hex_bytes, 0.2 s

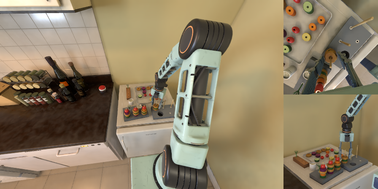R 122 630 495, 0 100 0, 86 0 -51, 55. Base. Camera 718, 0 72 70, 100 0 0

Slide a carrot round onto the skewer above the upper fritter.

8267F174580080080098E800800800
